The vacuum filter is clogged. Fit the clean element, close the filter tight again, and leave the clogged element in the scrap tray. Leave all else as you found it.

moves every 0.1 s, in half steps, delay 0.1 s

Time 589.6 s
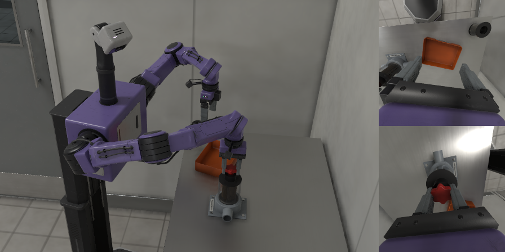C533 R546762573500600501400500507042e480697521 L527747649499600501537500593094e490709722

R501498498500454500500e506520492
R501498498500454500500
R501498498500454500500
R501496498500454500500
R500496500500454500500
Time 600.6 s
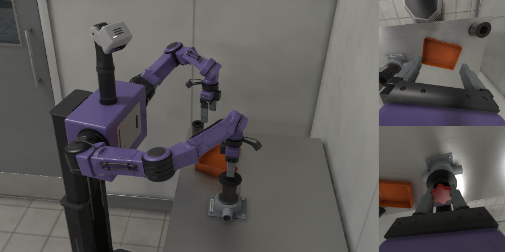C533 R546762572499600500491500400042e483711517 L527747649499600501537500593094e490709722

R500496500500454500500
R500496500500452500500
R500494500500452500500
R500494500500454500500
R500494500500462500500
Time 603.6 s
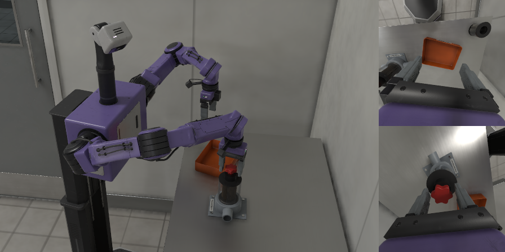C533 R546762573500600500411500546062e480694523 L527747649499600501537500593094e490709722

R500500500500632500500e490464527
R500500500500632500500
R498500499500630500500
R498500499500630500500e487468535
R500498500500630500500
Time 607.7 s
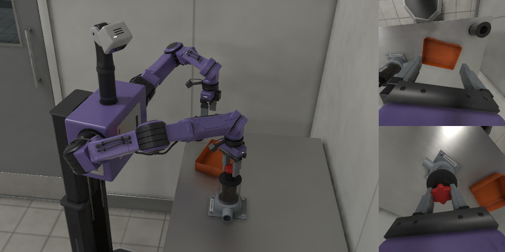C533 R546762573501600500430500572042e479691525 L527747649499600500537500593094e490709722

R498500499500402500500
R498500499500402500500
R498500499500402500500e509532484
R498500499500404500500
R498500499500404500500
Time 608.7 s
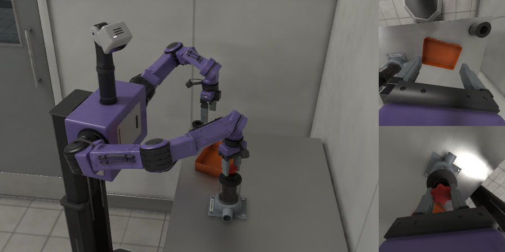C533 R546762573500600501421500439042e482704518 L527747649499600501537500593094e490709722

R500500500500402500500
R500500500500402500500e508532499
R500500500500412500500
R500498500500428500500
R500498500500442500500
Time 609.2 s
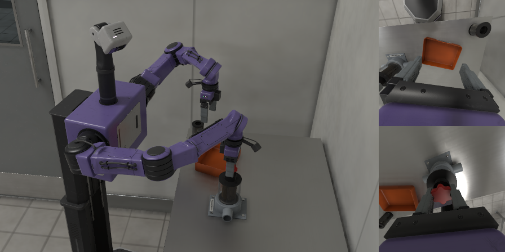C533 R546762572499600500481500402042e483710517 L527747649499600501537500593094e490709722

R500496500500450500500e503518500
R500496500500454500500
R501494498500454500500
R501494498500454500500
R501492498500454500500
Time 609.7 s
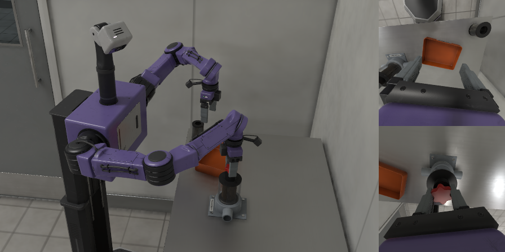C533 R546762572499600500520500402042e483714517 L527747649499600501537500593094e490709722

R501492498498462499500
hold
hold
hold
hold
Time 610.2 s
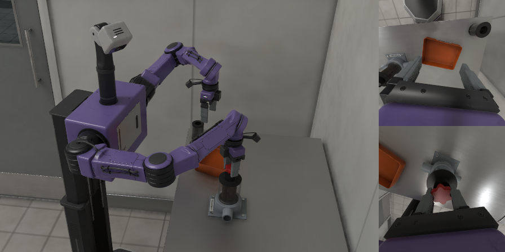C533 R546762572499600500543500410042e484716517 L527747649499600501537500593094e490709722

R501492498500500500520
hold
hold
hold
R499502502498510499500e502508501
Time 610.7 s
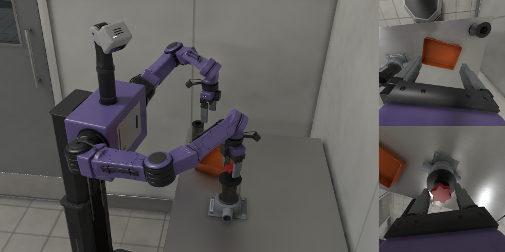C533 R546760572499600500543500410062e484715517 L527747649499600501537500593094e490709722

R499506502500524500500
R499508502500552500500
R500504500500586500500
R500502497500612500500e494462501
R498500499500626500500
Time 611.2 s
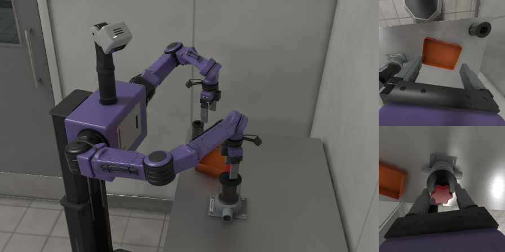C533 R546762572499600500510500400062e484714517 L527747649499600501537500593094e490709722

R498500499500630500500e493464503
R500498500500630500500
R500498500500630500500
R500498500500630500500e492458511
R500498500500632500500
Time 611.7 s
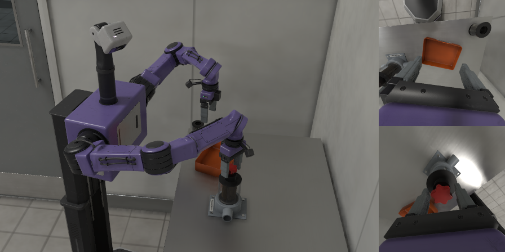C533 R546762572500600500423500436062e482705518 L527747649499600501537500593094e490709722

R499498502500632500500e493462517
R500498500500630500500
R500500500500630500500
R500498497500630500500e490462520
R500498500500630500500
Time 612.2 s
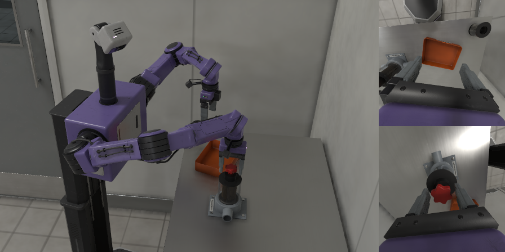C533 R546762573500600500404500528062e480696522 L527747649499600501537500593094e490709722

R500498500500630500500
R500500500500630500500e489466529
R500498500500630500500
R498498499500630500500
R500498500500632500500e488468533
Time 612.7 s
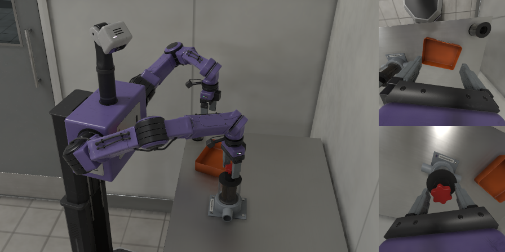C533 R547761573500600500470500595062e478688528 L527747649499600501537500593094e490709722

R500500500500632500500
R500500500500630500500
R500500500500630500500
R500500500500630500500e486476539
R500500497500630500500
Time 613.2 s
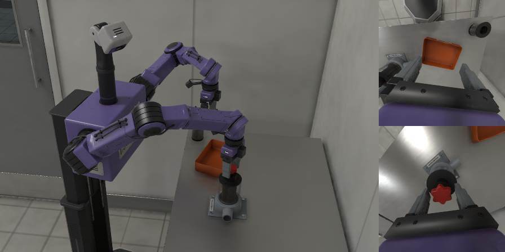C533 R547761572500600500562500578062e475681536 L527747649499600501537500593094e490709722

R500500497500630500500
R498500499500630500500e486484544
R500500500500608500500
R500500500498566499500
hold
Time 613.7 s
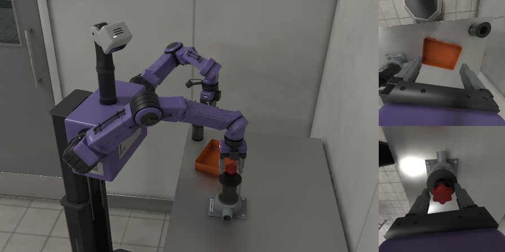C533 R546762572500600500600500498062e472678545 L527747649499600501537500593094e490709722

hold
hold
hold
R500498500500500500460
R500498500500500500460
R500498500500500500460
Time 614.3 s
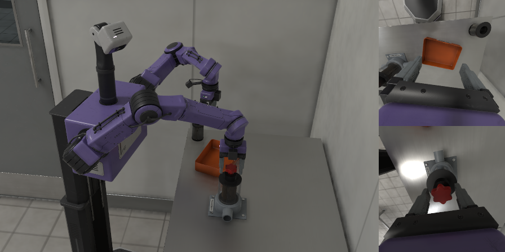C533 R546762572500600499600500492050e472677547 L527747649499600501537500593094e490709722

R500500500500500500490
R500500500500482500490
R500500500500452500490
R499500502502422501500
R499500502502408501500e509512460
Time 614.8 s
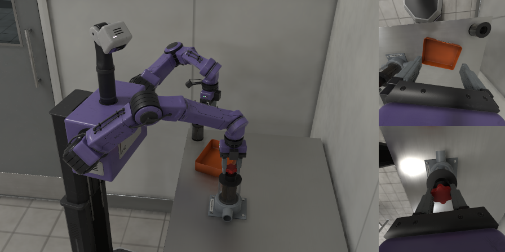C533 R546761572500600499600500508041e472677546 L527747649499600501537500593094e490709722

R499500502502402501500
R499500502500402500500
R497500500500402500500
R498500499502404501500
R498500499502404501500e511520464
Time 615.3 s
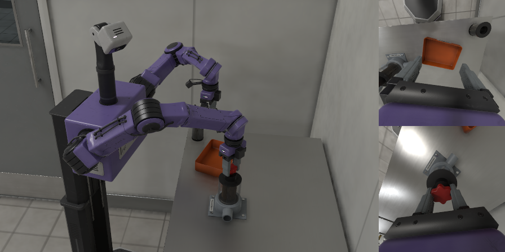C533 R547761572501600499569500572041e474680539 L527747649499600501537500593094e490709722

R498500499500404500500
R498500499500402500500
R498500499500402500500e512526467
R498500499499402502500
R498500499499404502500
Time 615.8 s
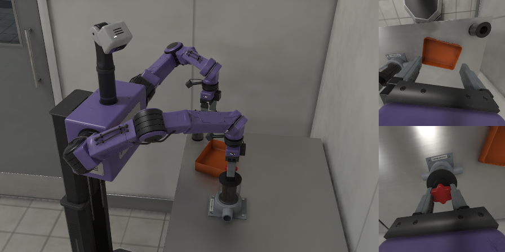C533 R547761572501600500503500600041e476684532 L527747649499600500537500593094e490709722

R498502499500404500500
R498502499500404500500e511528474
R498500499499402502500
R497500500499402502500
R497500500500402500500e510530480
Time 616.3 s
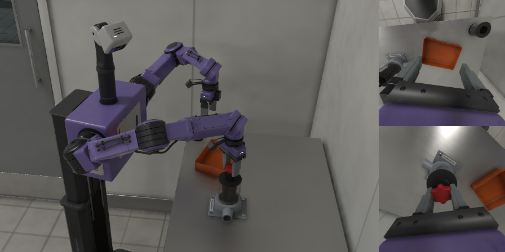C533 R546761573501600501436500577041e478690526 L527747649499600500537500593094e490709722

R498500499500402500500
R498500499500402500500
R498500499500404500500e509530484
R498500499500404500500
R498500499500404500500e511532488
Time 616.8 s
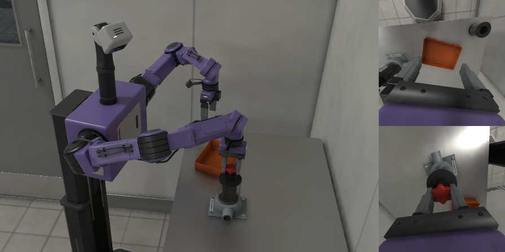C533 R546761573500600501401500515041e480696522 L527747649499600500537500593094e490709722

R498500499500402500500
R500500500498402499500e508534489
R500500500498402499500
R500500500500404500500
R500500500500404500500e506532492
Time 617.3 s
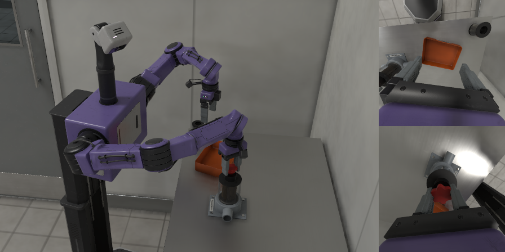C533 R546761573500600501417500445041e482703519 L527747649499600501537500593094e490709722

R500502500500404500500
R500502500500402500500
R500502500500402500500e503534492
R500500500500412500500
R500500500500428500500
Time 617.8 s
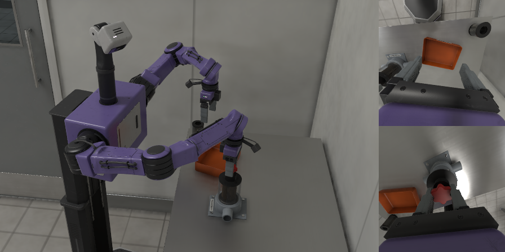C533 R546761572499600500475500403041e483709518 L527747649499600501537500593094e490709722

R500500500500442500500
R500498500500450500500
R500496500500454500500e501516498
R500496500500454500500
R500494500500454500500
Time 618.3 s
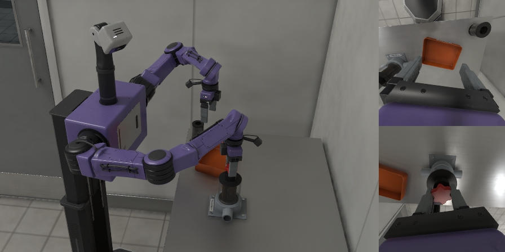C533 R546761572499600500517500401041e483713517 L527747649499600501537500593094e490709722

R502492501501454498500
R502492501501462498500
hold
hold
R502492501500498500500
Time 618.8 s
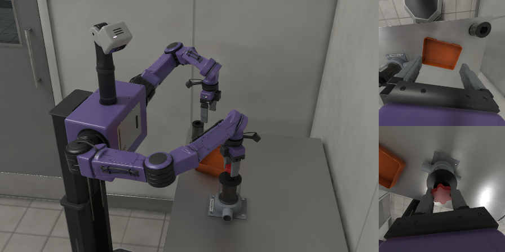C533 R546761572499600500543500410041e484716517 L527747649499600501537500593094e490709722

hold
hold
hold
R502492501501500498520
hold
hold
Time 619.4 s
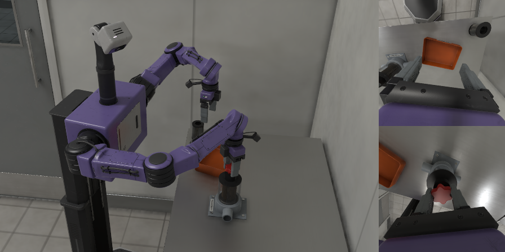C533 R546761572500600500544500410058e484716517 L527747649499600501537500593094e490709722

hold
R498502499500510500500
R498506499500524500500
R498506499500552500500e500492500
R498506499499586502500
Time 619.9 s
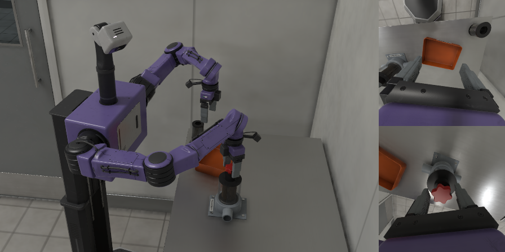C533 R546761572500600500536500407061e484715517 L527747649499600501537500593094e490709722

R499502502500614500500e496470502
R500500500500626500500
R500498500500630500500e494460505
R498498499500630500500
R498498499500630500500e491460509
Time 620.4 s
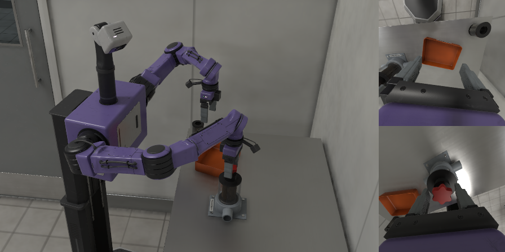C533 R546761573500600500454500411061e483709517 L527747649499600501537500593094e490709722

R498498499500630500500
R500500500500632500500e491462513
R500498500500632500500
R500500500500630500500
R500498500500630500500e492462519
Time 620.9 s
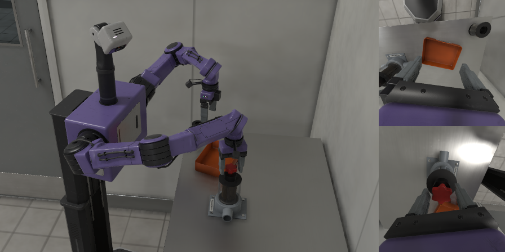C533 R546761573500600500401500490061e481700520 L527747649499600501537500593094e490709722

R500500500500630500500
R498498499500630500500
R498500499500630500500e488464523
R500500497500630500500
R500500500500630500500
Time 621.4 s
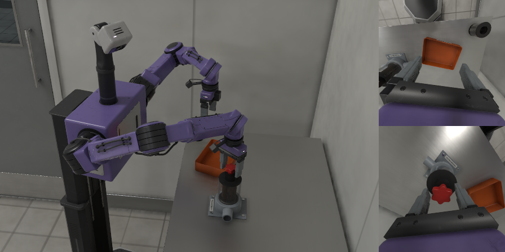C533 R546761573500600500436500577061e479691525 L527747649499600501537500593094e490709722

R503500500500630500500e488468533
R502500501500632500500
R500500500501632498500
R498498499500630500500e486470537
R498498499500630500500
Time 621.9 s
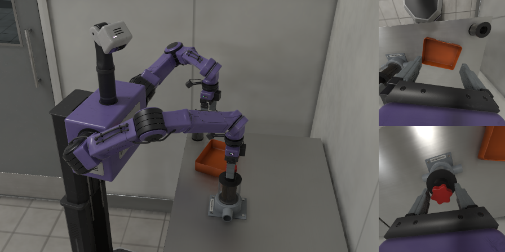C533 R547761572501600500528500596061e476684533 L527747649499600501537500593094e490709722

R500498500500630500500
R503500500500630500500e487480542
R503500500500630500500
R500500500500630500500
R500500500500608500500
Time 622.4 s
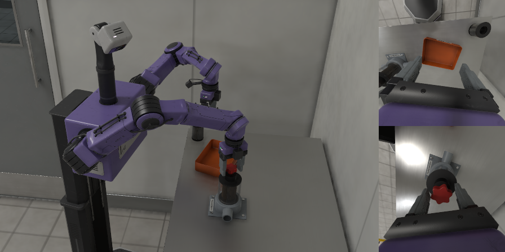C533 R547761572500600500595500530061e474679542 L527747649499600501537500593094e490709722

R500500500500566500500
R500498500
hold
hold
hold
R498500499498500499460
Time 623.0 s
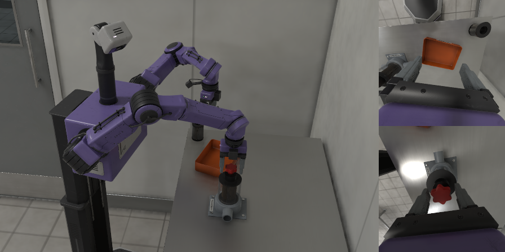C533 R547761572500600500600500492061e472677547 L527747649499600501537500593094e490709722

R498500499498500499460e500500493
R500500500500500500460e500500493
R500500500500500500490e502502494
R500500500500482500490
R500500500500450500490
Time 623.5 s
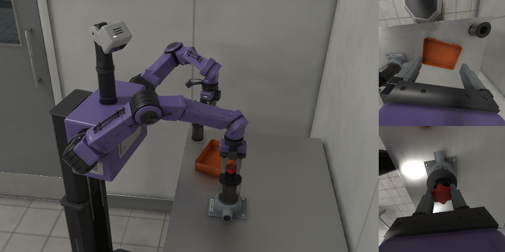C533 R546761572500600499600500492042e472677546 L527747649499600501537500593094e490709722

R500500500500422500500
R500500500500408500500
R500500500500404500500
R500500500502404501500e511516461
R500502500502402501500
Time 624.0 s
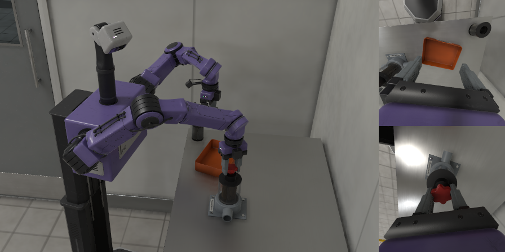C533 R547761572500600499591500542042e473679542 L527747649499600501537500593094e490709722

R500500500500402500500
R500500500500402500500
R500500500500404500500e510522465
R500500500502404501500
R500500500500404500500
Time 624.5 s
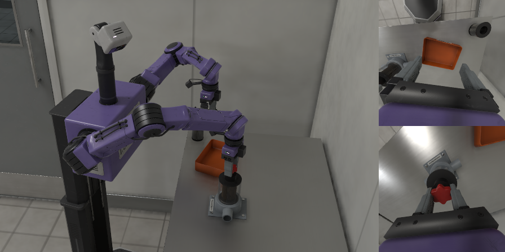C533 R547761572501600499539500592042e475682534 L527747649499600501537500593094e490709722

R500500500500402500500
R500500500500402500500e511526471
R500500500500402500500
R500500500500404500500
R500500500500404500500
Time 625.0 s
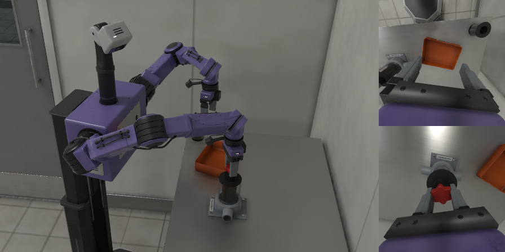C533 R547761573501600500468500595042e477688528 L527747649499600501537500593094e490709722

R500500500500404500500e511532478
R500500500500402500500
R500500500500402500500
R500500500500402500500
R500500500500404500500e510532483
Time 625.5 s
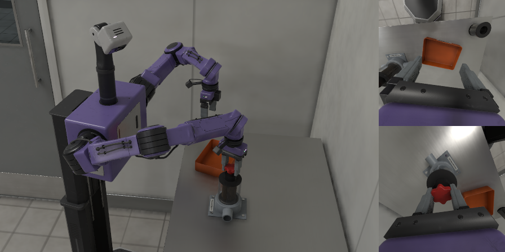C533 R546761573501600501413500549042e479694523 L527747649499600501537500593094e490709722

R500500500500404500500
R500500500500404500500
R500500500500402500500e508532489
R500500500500402500500
R500500500500402500500
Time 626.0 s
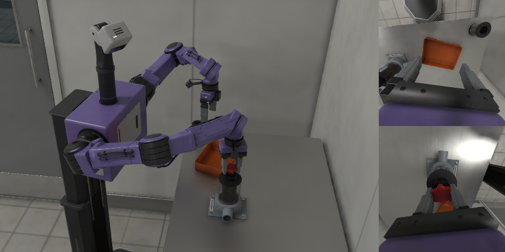C533 R546761573500600501402500479042e481700520 L527747649499600501537500593094e490709722

R500500500500402500500e507534490
R500500500500402500500
R500500500500404500500
R500500500500404500500
R500500500500404500500e505534494
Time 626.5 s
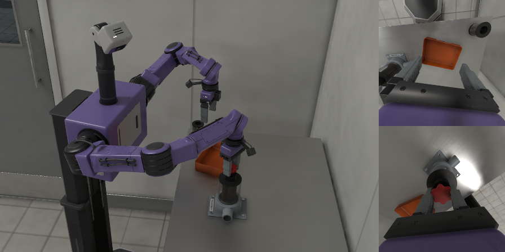C533 R546761572499600500442500419042e482707518 L527747649499600501537500593094e490709722

R500500500500412500500
R500500500500428500500
R500500500500442500500
R500498500500450500500
R500496500500454500500
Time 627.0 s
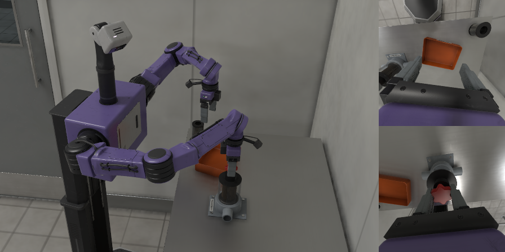C533 R546761572499600500499500400042e483712517 L527747649499600501537500593094e490709722

R500496500500454500500e500518497
R500494500501454498500
R498496499500454500500
R498496499500462500500
hold
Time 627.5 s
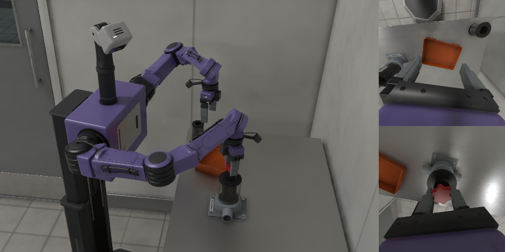C533 R546760572500600500534500406042e484715517 L527747649499600501537500593094e490709722

hold
R500500500
hold
hold
R500494500
R499488502
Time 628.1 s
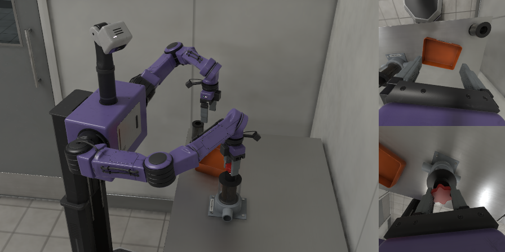C533 R546760572499600500543500410042e484716517 L527747649499600501537500593094e490709722

R499478502
R500470500
R498462499
R498462499
R500468500
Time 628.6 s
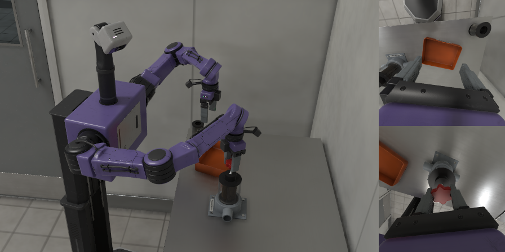C533 R546755572499600500543500410042e484713518 L527747649499600501537500593094e490709722

R500478500
R500486500
hold
hold
hold
